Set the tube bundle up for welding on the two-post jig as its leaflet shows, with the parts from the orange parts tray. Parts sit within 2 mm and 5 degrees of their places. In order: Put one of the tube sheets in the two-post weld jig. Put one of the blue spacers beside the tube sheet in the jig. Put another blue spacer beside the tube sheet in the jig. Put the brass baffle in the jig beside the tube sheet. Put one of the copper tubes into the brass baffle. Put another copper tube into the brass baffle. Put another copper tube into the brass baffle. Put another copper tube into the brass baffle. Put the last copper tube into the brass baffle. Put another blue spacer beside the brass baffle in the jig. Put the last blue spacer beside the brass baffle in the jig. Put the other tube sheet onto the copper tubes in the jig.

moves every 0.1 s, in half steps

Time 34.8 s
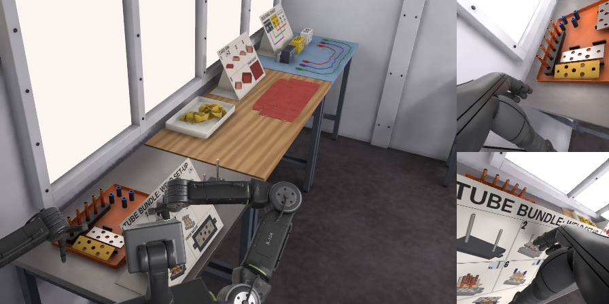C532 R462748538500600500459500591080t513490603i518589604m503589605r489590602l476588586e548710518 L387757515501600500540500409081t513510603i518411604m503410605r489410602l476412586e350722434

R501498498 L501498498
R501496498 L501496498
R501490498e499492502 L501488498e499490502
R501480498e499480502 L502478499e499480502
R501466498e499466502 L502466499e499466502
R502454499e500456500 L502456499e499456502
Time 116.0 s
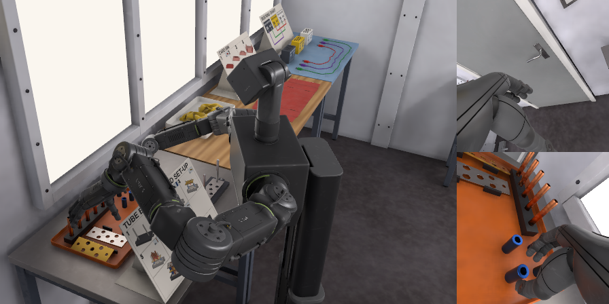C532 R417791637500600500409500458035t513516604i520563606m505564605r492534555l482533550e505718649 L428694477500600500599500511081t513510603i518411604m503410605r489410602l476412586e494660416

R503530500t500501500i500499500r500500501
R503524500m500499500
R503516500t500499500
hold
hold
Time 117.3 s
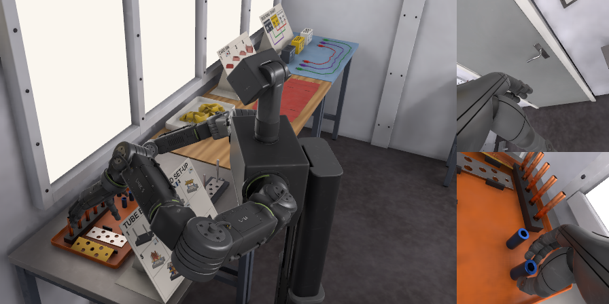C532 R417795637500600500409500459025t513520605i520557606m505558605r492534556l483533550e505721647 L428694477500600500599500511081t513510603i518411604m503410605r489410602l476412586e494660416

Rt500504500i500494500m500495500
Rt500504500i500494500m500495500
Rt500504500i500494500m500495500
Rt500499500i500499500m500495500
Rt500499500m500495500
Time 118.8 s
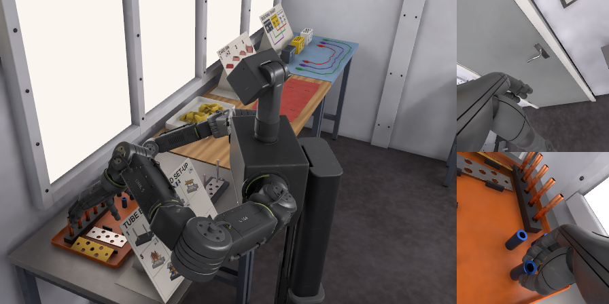C532 R417793637500600500409500459013t512524604i520550606m505549605r492534551l482533546e505720648 L428694477500600500599500511081t513510603i518411604m503410605r489410602l476412586e494660416

R510446505
R511444503r500501498l500501499
R510454502
R508466500t501509498l500501499
Rt501508498r500501499l500501499
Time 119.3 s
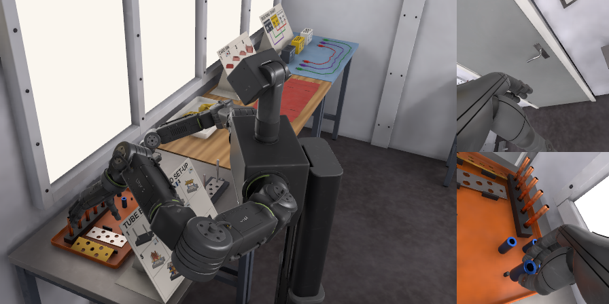C532 R418784638500600500409500459013t513524605i520550606m505549605r492534549l482534545e507712652 L428694477500600500599500511081t513510603i518411604m503410605r489410602l476412586e494660416

hold
hold
hold
R515484513
R528474523
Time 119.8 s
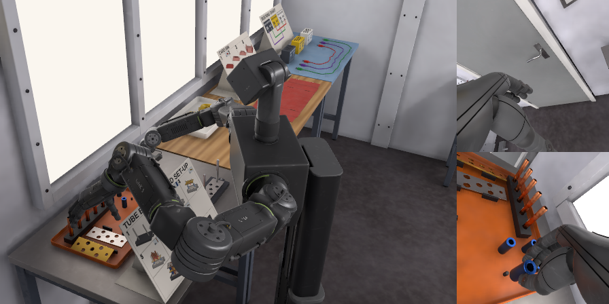C532 R419782639500600500409500459013t512524605i520550606m505549605r492535548l482535544e508710653 L428694477500600500599500511081t513510603i518411604m503410605r489410602l476412586e494660416

R539464532
R543464531
R544464530
R543466522499498499500t502510498i498493498e473370512
R545464524t502511497r499501499l500500499
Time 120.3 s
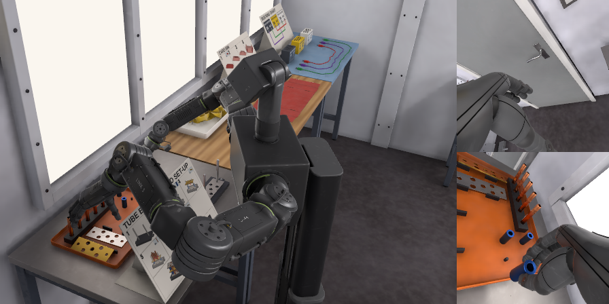C532 R428776645500600499409500458012t513524605i520550606m505549605r492535548l482535544e510693657 L428694477500600500599500511081t513510603i518411604m503410605r489410602l476412586e494660416

R554458534501500499500t502512497i498492497m500497499
R565452546t502511497
R583448556
R599446558
R613450555
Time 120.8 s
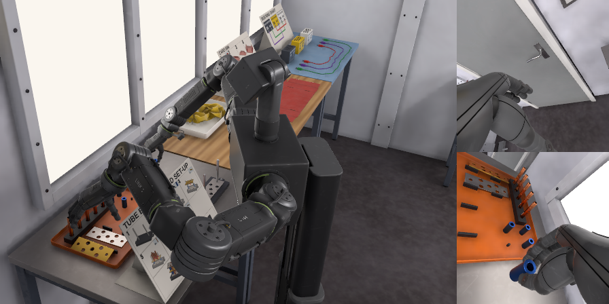C532 R439767653500600501409500458012t513525605i520550606m506549605r491536547l481535543e511671657 L428694477500600501599500511081t513510603i518411604m503410605r489410602l476412586e494660416

R620458551
R628466545
R629474538496500498500e618488491
R632480529e622498484
R634484522494500497500e627508477
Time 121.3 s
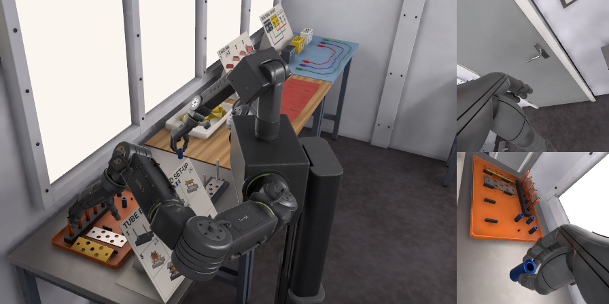C532 R463760663500600500409500459012t513525605i520550606m506549605r491536547l481535543e534665656 L428694477500600501599500511081t513510603i518411604m503410605r489410602l476412586e494660416

R635486515e627514468
R635488512494500497500e628522461
R636494509e627532454
R634502505
R616512500496498498500
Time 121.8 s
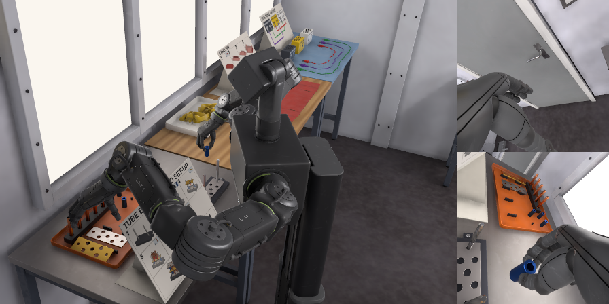C532 R493759666500600498409499460012t513525605i520550606m506549605r491536547l481535543e560669648 L428694477500600501599500511081t513510603i518411604m503410605r489410602l476412586e494659416

R586516498
R552514497
hold
R510504499t501508498i499493498m499499499
hold
